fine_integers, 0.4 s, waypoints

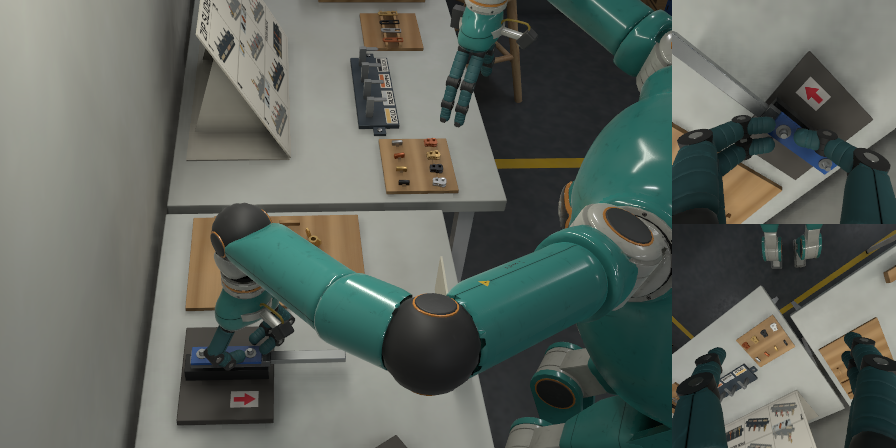R 368 -53 242, 0 0 -100, 0 100 0, 126, tips 0 -75 146, 12 74 147, -12 74 147. L 479 427 53, 0 0 -100, 36 93 0, 18, tips 0 18 129, 12 -16 130, -12 -16 130. Camera 79 996 971, 32 -65 -69, -88 -47 3
36818,-5342,24163,25,31413,13,12610,0,-7489,14559,1151,7363,14674,-1151,7363,14674,47948,42685,5309,5763,30881,9,1763,0,1827,12903,1152,-1645,13037,-1152,-1646,13032

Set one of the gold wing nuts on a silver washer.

36812,-5330,24160,23,31413,12,12610,0,-7487,14560,1151,7360,14675,-1152,7360,14675,47845,42719,5959,5764,30880,9,2319,0,2150,12898,1152,-2014,13040,-1151,-2035,13036
